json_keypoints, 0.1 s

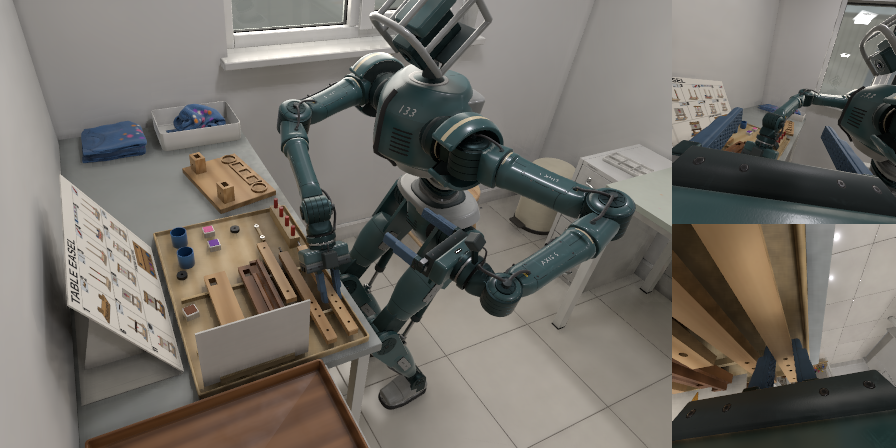R 397 258 32, 0 50 -87, -100 0 0, 23. L 302 380 302, 34 -93 14, -94 -35 0, 110. Base. Camera 779 981 876, -37 -70 -61, -90 42 6
{"right": {"points": [397.4, 198.3, 136.1, 418.5, 258.2, 32.0, 375.1, 258.0, 32.2]}, "left": {"points": [260.2, 491.8, 286.0, 240.6, 357.7, 302.4, 362.5, 402.9, 302.4]}, "base": [0.0, 0.0, 0.000]}

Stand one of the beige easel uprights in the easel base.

{"right": {"points": [397.7, 199.3, 168.2, 407.2, 259.1, 64.1, 387.2, 259.0, 64.2]}, "left": {"points": [260.0, 491.7, 286.1, 240.4, 357.6, 302.5, 362.3, 402.9, 302.6]}}
